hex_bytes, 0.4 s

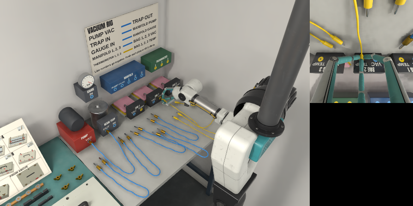R 55 1060 1303, -51 69 51, -86 -36 -37, 7, tips 0 -11 199, 11 7 199, -6 3 198. Base. Camera 1101, 0 64 77, 100 0 0

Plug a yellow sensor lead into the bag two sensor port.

7D081883D800800800FFF800800800800800800800800800800800800
